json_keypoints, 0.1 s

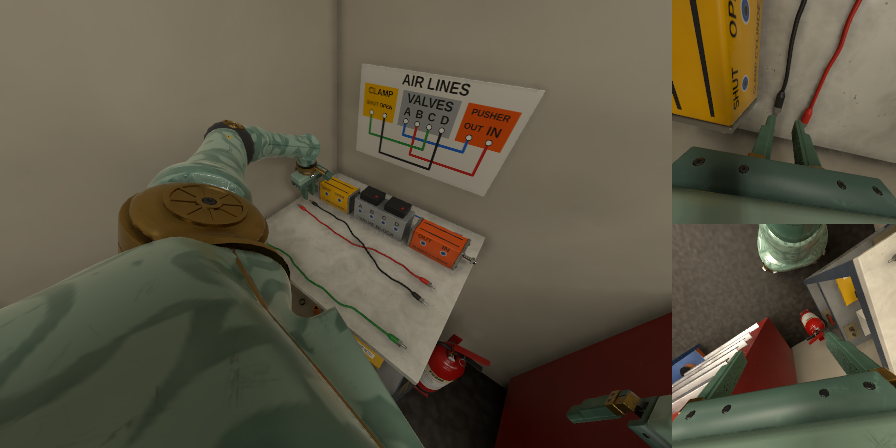R 389 -134 185, 0 0 -100, 0 100 0, 110. L 358 719 60, 4 16 -99, -95 -28 -9, 24. Base. Head 59 45. Camera 86 70 586, 37 61 -70, 85 -52 0
{"right": {"points": [388.9, -133.8, 305.2, 388.8, -198.9, 185.2, 388.7, -68.9, 185.2]}, "left": {"points": [352.9, 699.6, 178.2, 337.1, 712.7, 57.9, 379.1, 725.2, 61.8]}, "base": [0.0, 0.0, 0.000], "head": [1.024, 0.781]}

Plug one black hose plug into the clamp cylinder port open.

{"right": {"points": [389.0, -133.9, 305.2, 388.9, -198.9, 185.2, 388.8, -68.9, 185.2]}, "left": {"points": [354.0, 699.7, 177.8, 338.2, 712.7, 57.6, 380.2, 725.2, 61.5]}, "head": [1.023, 0.780]}
